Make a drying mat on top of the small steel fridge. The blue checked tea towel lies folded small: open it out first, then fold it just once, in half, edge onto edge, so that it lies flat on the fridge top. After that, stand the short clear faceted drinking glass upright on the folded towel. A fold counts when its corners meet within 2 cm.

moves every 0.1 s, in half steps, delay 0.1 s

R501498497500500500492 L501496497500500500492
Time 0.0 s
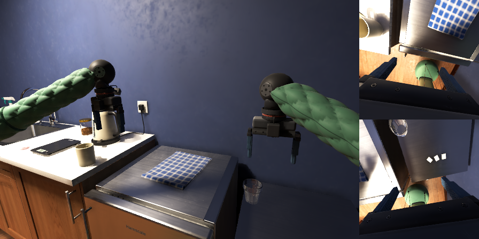C514 R568571380500600500590500457110e609565271 L430553415500600500591500458110e319549382

R488504526510500506500e498490514 L509500500500496500500e513496509
R467516571522502514484e502472523 L519506507503492501484e516484515
R453522602532502520500e494482534 L538514520505484502500e525468524
R449524613535502523492e473514542 L559522532507476501492e540454537
R449524613536502525500 L575530542507470501500e554450543
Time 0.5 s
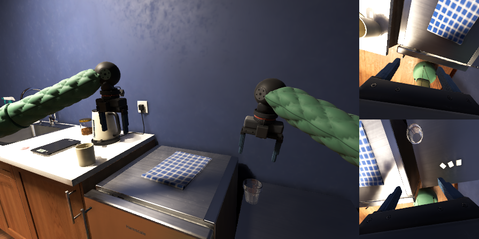C514 R560574395490598515589516458086e609561274 L435555418499600502594502465086e321545384

R450522610537504522493 L581532545508468503493e566448546
R475514587530506512500 L586534546510466502500e577460545
R516502548517508494492 L585532544512466501492
R547492524508510480500 L586534546512464501500
R563490516505514473492 L586534546510464502492
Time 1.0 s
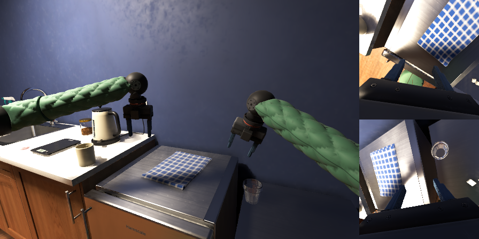C514 R556579417484591537586532459071e602569282 L456565431495600509600506495071e337534395

R569490520504516471500 L586536546510464502500
R572492521504516471492 L587536547510466502492
R572490521506514471500 L587536547510466502500e611518520
R572488521505514469492 L587536547510464502492e614514517
R566490517504514471500 L584534546512464501500
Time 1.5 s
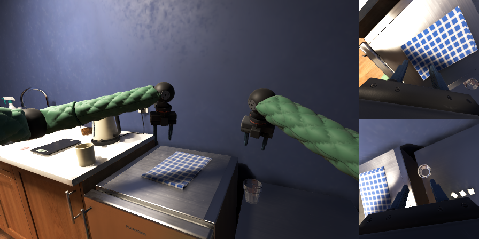C514 R574577423512590541585512449047e604562284 L478575444489598513596507526047e361539401

R556486515504514476492 L584534546512464501492
R537492509503508483500 L583536545511466504500
L586536546511464504500
R502496499 L586534546512464501500e630506494
R499494498500502500500 L584534546512464501500
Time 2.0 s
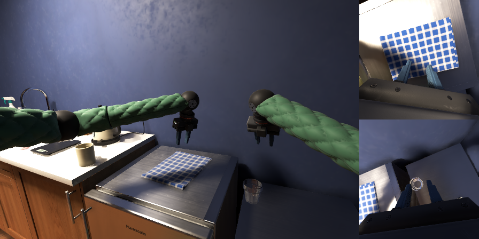C514 R585576426529587541582500443039e605558285 L501585457481597517582507556039e389542403

L581534545512466501500
R496496497500500500500 L583536545510466502500
L579534545510466502500
L575532542510468502500
L559524532509476500500
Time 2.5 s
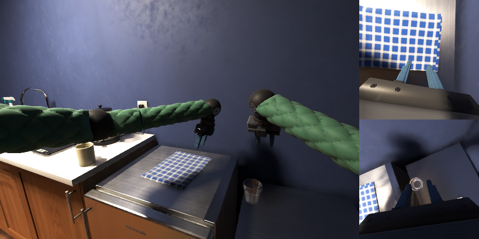C514 R585576426529587541582500443039e605558285 L522595470473595517561503579039e422542398

L541516520506482499500
L516508510504490500500
hold
R496494500
R496496500
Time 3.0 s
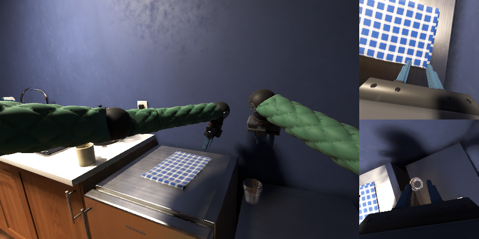C514 R585576426529587541582500443039e605558286 L530598474470594517552501586039e440540392

hold
hold
L498496496
R495494498 L496496497
hold
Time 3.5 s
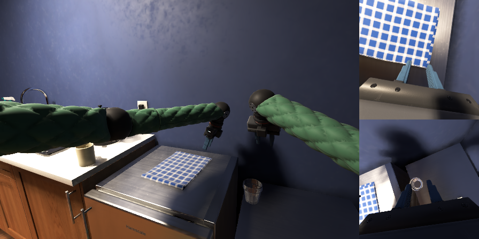C514 R585576426529587541582500443039e605558285 L530598474470594518552500586039e440540392

hold
hold
hold
R497496499 L496504497
L497514499
L498530501
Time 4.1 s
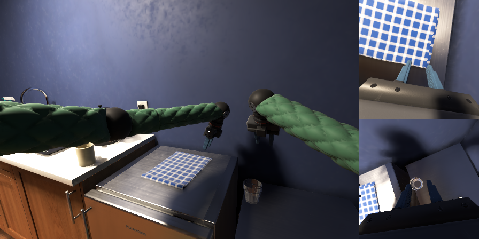C514 R585576426529587541582500443039e605558286 L530599474470594518552500586039e440540392

L498542501
L497548499e556508469
L497546499
L496532500
L496522497
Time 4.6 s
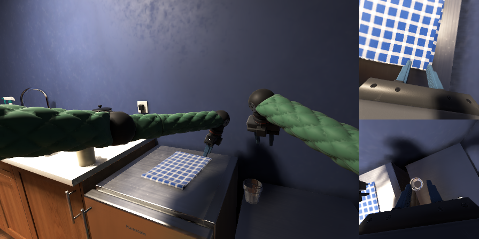C514 R585576426529587541582500443039e605558286 L531610475470594518552501586039e444543390

hold
L496500495
hold
hold
hold
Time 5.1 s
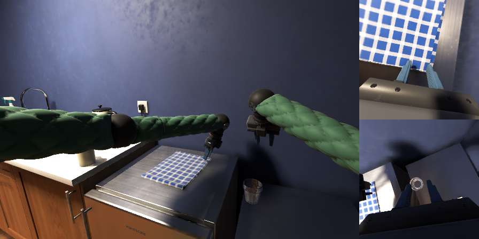C514 R584576426529587541582500443039e605558286 L530613475470594518552500586039e445544389

L496500497
L496504497
L496506495
L496506495
L496504495
L496504495
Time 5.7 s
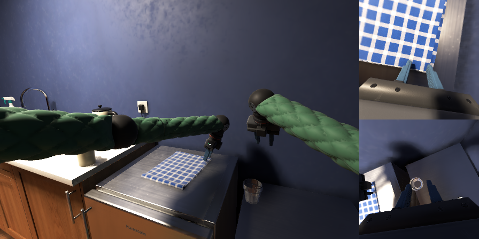C514 R585576426529587541582500443039e605558286 L531615475470594518552500586039e446545388

L496504495
L496506495
L497506495
L493494494
L493492494
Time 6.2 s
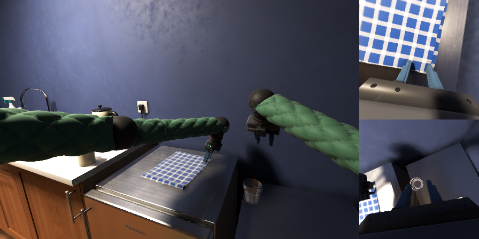C514 R584576426529587541582500443039e605558286 L531617475470594518552500586039e447546388

hold
hold
hold
L496496495
hold
L498498496
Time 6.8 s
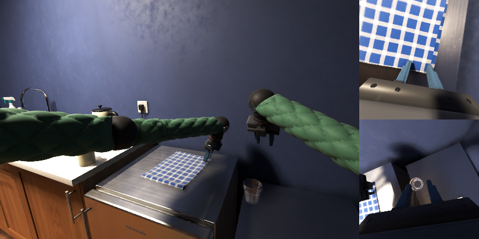C514 R585576426529587541582500443039e605558286 L530617475470594518552500586039e446546388

L498498496499498498490
L496500495499498498490
L492500497500500500490
L494500496
L494502496500500500494
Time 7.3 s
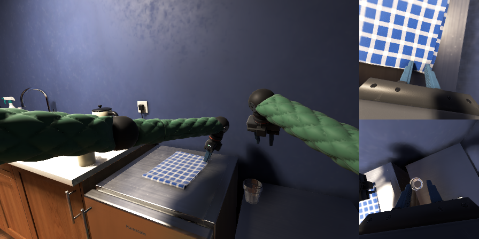C514 R585576426529587541582500443039e605558286 L530617475470594517551500586029e447546388

hold
L494500496
hold
L494500496500500500497
hold
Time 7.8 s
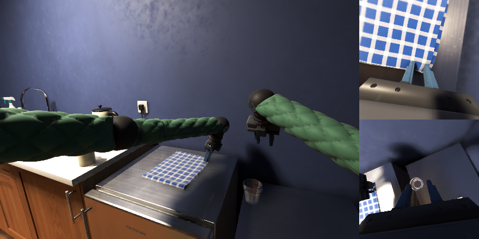C514 R585576426529587541582500443039e605558286 L530617475470594517551500586024e447546387

L493500494500500500494
hold
L494500496499500498497
L496500495
L496500495500500500494
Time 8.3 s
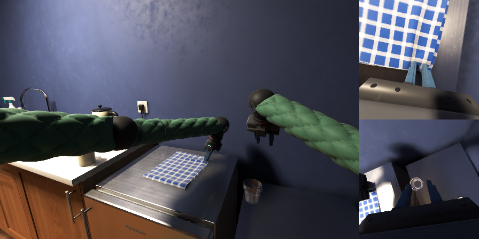C514 R584576426529587541582500443039e605558286 L530617475470594517551500586015e447546388

hold
L494500496500500500495
hold
hold
hold
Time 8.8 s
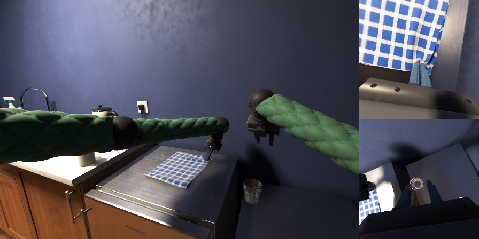C514 R585576426529587541582500443039e605558286 L530617475470594517551500586002e447546387

hold
hold
hold
hold
L496500495
hold
hold
hold
L494500496
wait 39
L490492498497500495500
L487482500496500491500
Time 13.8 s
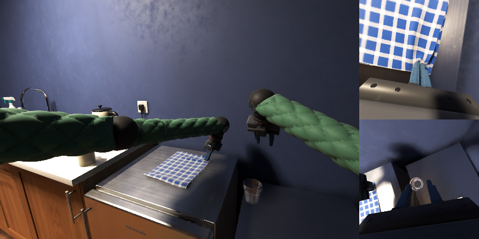C514 R585576426529587541582500443039e605558286 L530617475470594517551501586002e447546387

R490498502 L478466506493500486500
R483500506 L472450507491500482500
R464504517 L461444507489500477500
R446510530 L456448505489500472500
R428518543 L452456505489502472500
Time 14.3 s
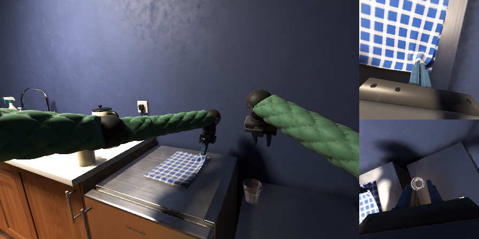C514 R581577428529587541582500443039e603559288 L525608477483598511551499586002e432546394

R416524551e442514570 L448458503491502471500
R410526554e437512572 L447458501491502471500e427512515
R410524554e434510571 L445458502491500471500
R413524555e430510571 L445462502493502470500
R415528558500498500500 L441466502494502469500
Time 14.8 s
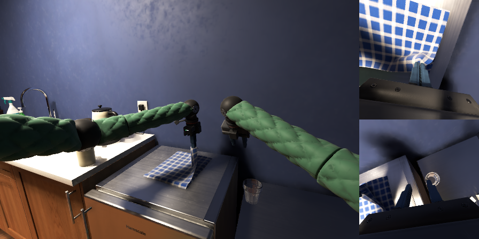C514 R561583441529587541582500442039e591562303 L513598478508600504552493585002e406550399

R425530562500496500500 L437478503495504471500
R430534567 L434484505498504472500
R433538569502494499500 L433492503501504473500
R436538570502494499500e416496565 L433494503501504473500
R440538570502494499500e416488565 L435494502501504473500
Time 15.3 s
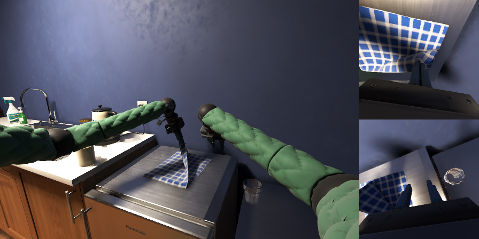C514 R541593458528587541583499445039e572564319 L496593480533594501551481584002e381559398

R448532562503494501500e417490559 L439494502501504475500
R462524545 L455496499500504482500
R478514528500496500500 L472496498501502488500
R492504511500498500500 L492494497
R498498501 L498496496
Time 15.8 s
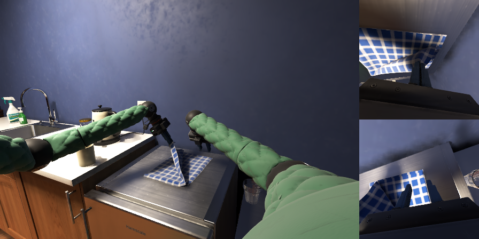C514 R528601473526587542586499449039e557562329 L483592481551586500549471582002e364565393

R501496497 L501494497
hold
hold
R499496498 L499496498
R503496496 L500494496
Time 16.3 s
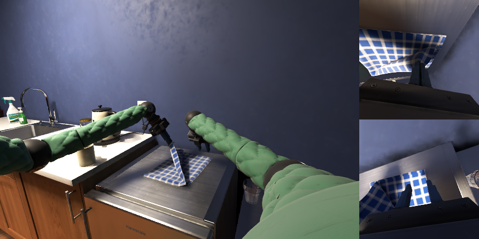C514 R528601473526587543586500449039e556562330 L482593481551586500549471582002e364565393

R505494496
hold
hold
L501496497
hold
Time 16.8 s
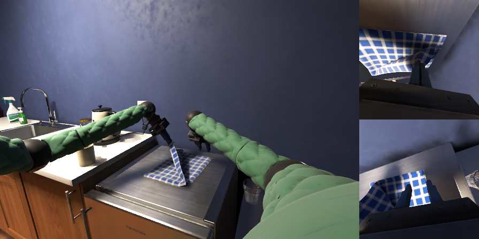C514 R528601473526587543586500449039e557562330 L482592480551586500549471582002e364565393

R502500499
R504508503
R504518509
R505532520
R508540525
R506544526 L501496497
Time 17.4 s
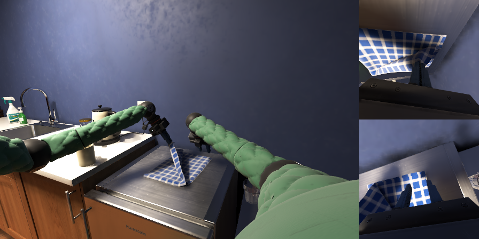C514 R529605476526587543586500449039e554562331 L482592480551586500549471582002e364565393

R506536522
R504524514
R503510507
hold
hold
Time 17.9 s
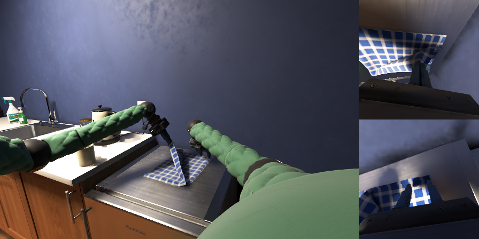C514 R530614482526587542586500449039e547563334 L482592480551586500549471582002e364565393

hold
L501496497
R501498497
R501502497
R500506496
R500506496
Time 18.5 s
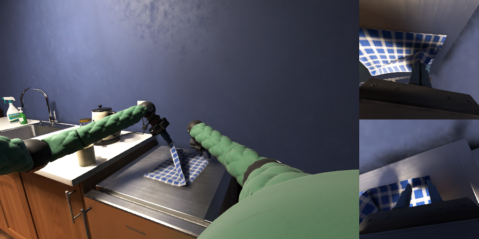C514 R530615482526587543586500449039e546563334 L482592480551586500549471582002e364565393

R501504497
R501504497
R498506496
R498506496
R502496495500500500497
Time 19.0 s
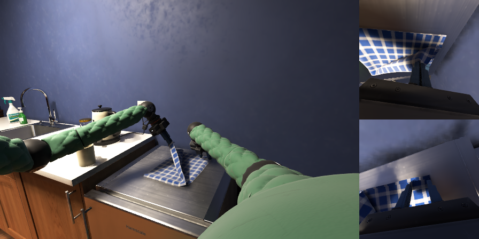C514 R530617482526587543586500449039e546564334 L482592480551586500549471582002e364565393

R502496495500500500509
R501496497500500500490
R499496498500500500504
hold
R500496496501500502509
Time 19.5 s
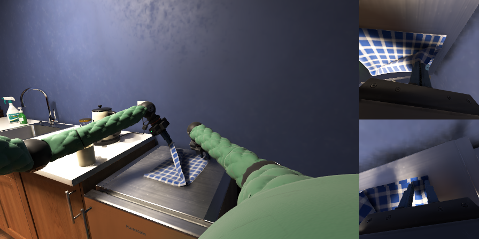C514 R530617482526587543586499449031e546564334 L482592480551586500549471582002e364565393

hold
hold
hold
R501496497 L500496496
hold
R499498498
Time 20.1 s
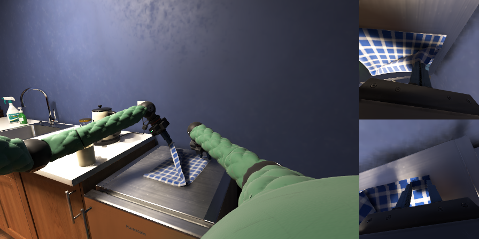C514 R530617482526587543586500449038e546564334 L482592480551586500549471582002e364565393

R502498499500500500490
R501498497500500500490
R501498497500500500490
hold
R499498498500500500493
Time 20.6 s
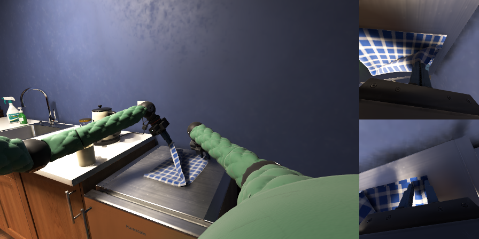C514 R530617482526587543586500449028e546564334 L482592480551586500549471582002e364565393

hold
hold
R501500497
R501500497500500500490
R501498497500500500490
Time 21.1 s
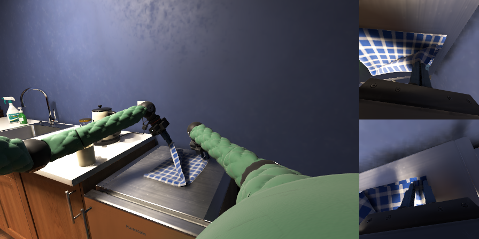C514 R530617482526587543586499449013e545564334 L482592480551586500549471582002e364565393

R501498497501500502503
R501500497
R500500496500500500492
R500500496500500500492
R501500497500500500493
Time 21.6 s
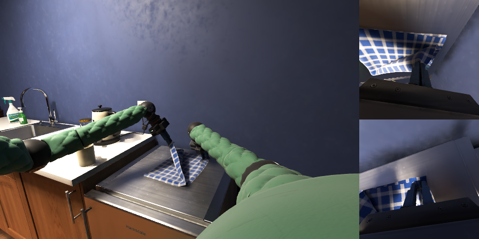C514 R530617482526587543586500449006e545564334 L482592480551586500549471582002e364565393

R501500497500500500503
R501500497500500500495
hold
hold
hold
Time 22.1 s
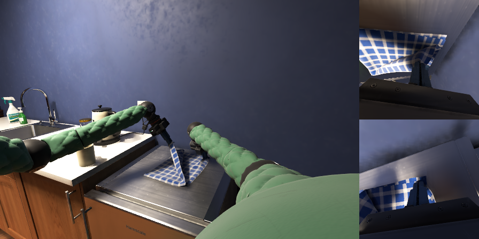C514 R530617482526587543586500449002e545564334 L482592480551586500549471582002e364565393

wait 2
R501490493 L502492499
R501480488 L502488499501500497500
R500464482 L502480499503500496500
R499452479 L500476500503502496500
R499444474 L498470501504502494500
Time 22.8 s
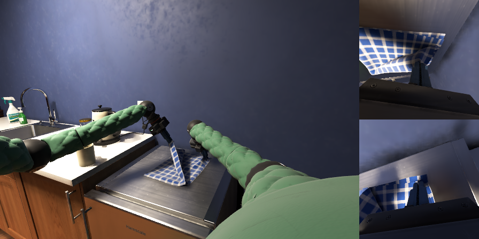C514 R530613480526587543586500449002e548564333 L482590481552585501549469582002e363565393

R498448477 L498474501
R499458480 L500480500503500496500
R500470487 L502484499
L502492499501500497500
hold
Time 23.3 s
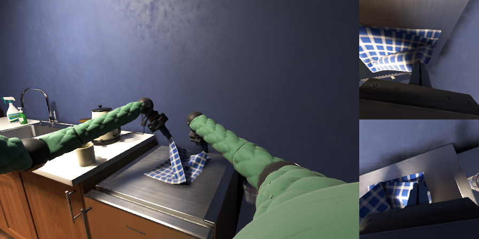C514 R530603476526587543586500449002e554563331 L482586481555584502548466581002e362564393

R501496497
hold
hold
hold
L500496496
L500494496
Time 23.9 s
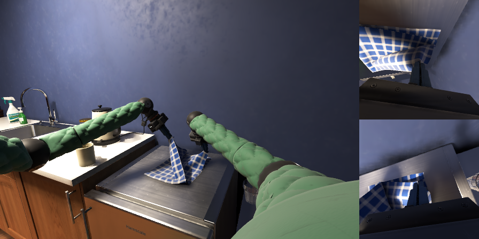C514 R530603476526587543586500449002e554563331 L482585482556583502548466581002e362565393

hold
hold
hold
hold
R503482492504498498500 L499488498501502497500
R504464489505498497500e504488503 L496476502504502494500
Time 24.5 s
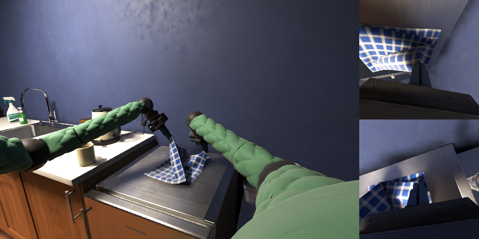C514 R530603476526587543586500449002e554563331 L482585481556583502548466581002e362565393

R507436483507496497500e518480500 L492458506508502489500
R510414480509496496500e524478495 L488444508510504484500
R511400477513494494500e528478493 L485436510509506482500
R511392477514494493500e530474493 L482430513510506480500
R510392475514494493500e531470494 L484430512510506480500
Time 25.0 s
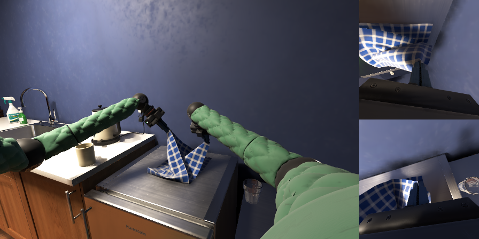C514 R532586472528582550588500452002e563559327 L480575484564576505546456577002e358564392

R510394475513494494500 L485430514512506479500
R514390478514494493500 L484428517512506479500
R515390484516494492500 L482426522514506478500
R519392493517496490500e517462503 L481418529515508475500
R520388504519498489500e511456508 L479412539517510474500
